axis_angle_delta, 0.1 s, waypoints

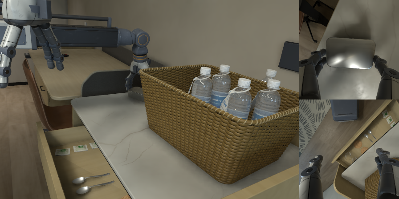R 535 50 1164, 0 0 -100, 0 100 0, 126, tips 0 -75 146, 12 74 147, -12 74 147. L 590 656 941, 3 17 -99, 95 -31 -2, 112, tips 0 67 146, 12 -63 147, -12 -63 147. Camera 865 -337 1300, -21 91 -36, 96 25 9

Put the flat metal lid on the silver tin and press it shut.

right position: 0.1 0.0 0.0
left position: 0.0 0.0 -0.1; rotation: -0.44 0.90 -0.04 0.3; gripper: 9.8; thumb: 0.0 -3.0 0.2; index: 0.0 2.6 0.2; middle: 0.0 2.5 0.2
